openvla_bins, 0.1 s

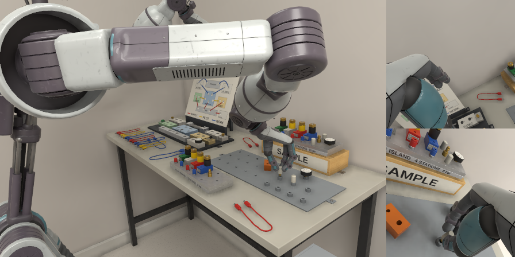R 320 138 1072, 13 96 23, 99 -14 1, 6, tips 22 45 153, 33 71 154, 9 71 154. L 53 -348 1306, 7 96 29, -78 23 -58, 119, tips 22 14 152, 30 -130 154, 6 -130 154. Camera 1372, -7 -96 -29

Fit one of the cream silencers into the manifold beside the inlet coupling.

122 124 128 128 120 126 0 128 128 128 128 128 128 128 128 128 128 128 128 128 128 128 255 128 128 128 128 128 128 128 128 128
